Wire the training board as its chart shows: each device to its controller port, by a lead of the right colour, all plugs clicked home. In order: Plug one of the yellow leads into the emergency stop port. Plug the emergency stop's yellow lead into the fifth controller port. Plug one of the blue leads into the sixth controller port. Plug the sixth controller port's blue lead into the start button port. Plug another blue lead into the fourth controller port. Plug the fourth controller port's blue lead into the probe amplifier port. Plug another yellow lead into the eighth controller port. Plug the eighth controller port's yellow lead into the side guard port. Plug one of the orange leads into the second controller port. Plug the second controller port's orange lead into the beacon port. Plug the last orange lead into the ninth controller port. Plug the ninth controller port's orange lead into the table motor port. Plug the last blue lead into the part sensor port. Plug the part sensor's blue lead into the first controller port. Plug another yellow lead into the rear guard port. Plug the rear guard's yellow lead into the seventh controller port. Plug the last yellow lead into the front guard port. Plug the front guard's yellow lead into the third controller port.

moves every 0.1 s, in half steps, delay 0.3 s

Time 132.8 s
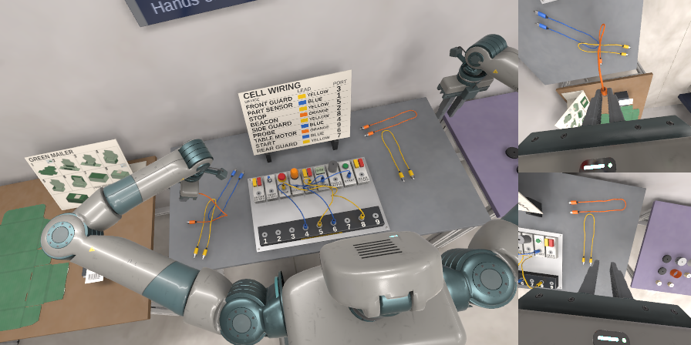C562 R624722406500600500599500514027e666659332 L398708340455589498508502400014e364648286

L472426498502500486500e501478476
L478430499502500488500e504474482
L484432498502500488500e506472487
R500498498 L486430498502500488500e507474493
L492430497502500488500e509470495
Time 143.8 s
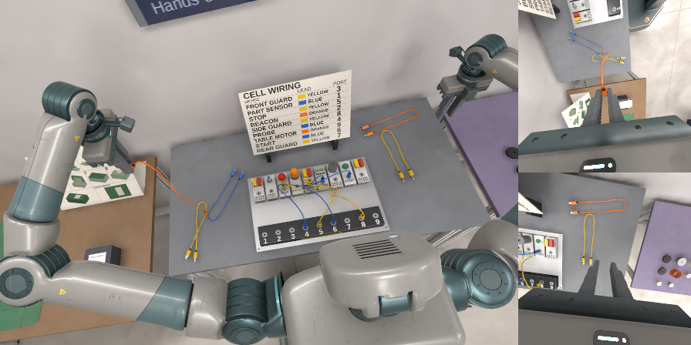C562 R624722406500600500599500514027e666659332 L383659341488599501510503401014e365629267

hold
hold
hold
hold
hold
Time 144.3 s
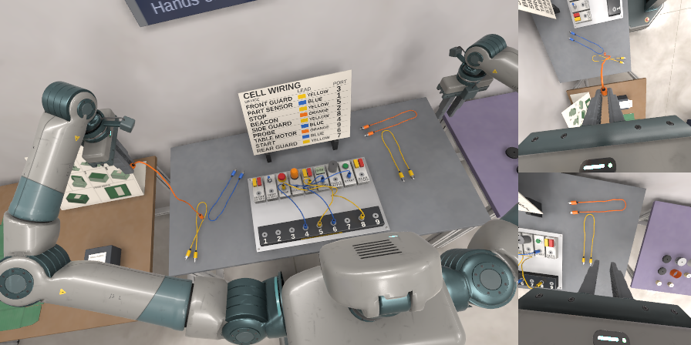C562 R624722406500600500599500514027e666659332 L383659341488599501510503401014e365629267

hold
L514500502
L531506508
L554528517
L574556522500500498500
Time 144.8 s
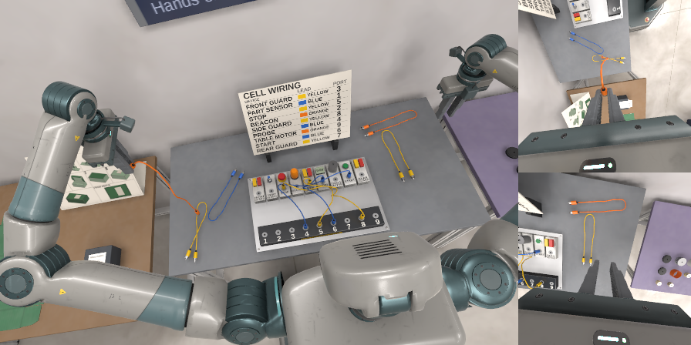C562 R624722406500600500599500514027e666659332 L383659341488599501510503401014e365629267

L587594515e501510524
L590622503e495522522
L594638488e494526519
L596640478e493530523
L598634474502500488500e490536519
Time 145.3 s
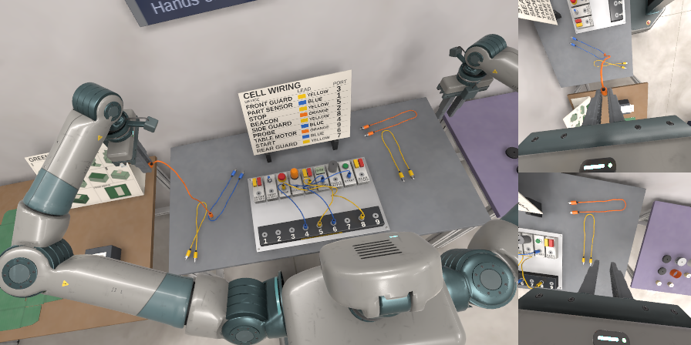C562 R624722406500600500599500514027e666659332 L394668344487599501510502401014e366629271

L600628472503500478500e486544512
L598622472505500464500e480558497
L596616472506500456500
L596610472506498452500
L598606474504498452500
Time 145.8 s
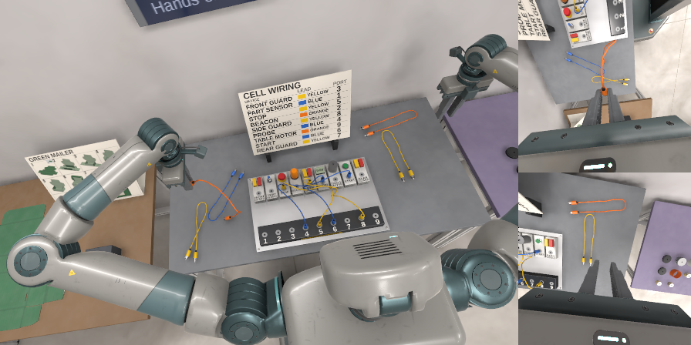C562 R624722406500600500599500514027e666659332 L414697341491600502510503401014e365635275

L600600476504498452500
L599596482504500452500e485562490
L600590489506498450500e491554495
L599586495506498450500
L602586493506498452500
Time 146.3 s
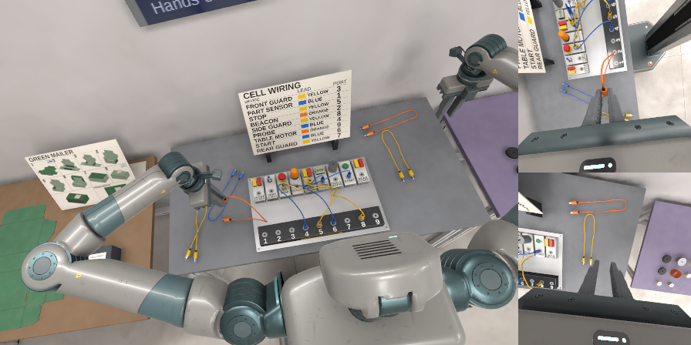C562 R624722406500600500599500514027e666659332 L435721336522597504512502401014e360649273

L601592485506498454500
L601608467503498462500
L597622454504500472500
L579624452502500484500
Re498502504 L555612461e517570555
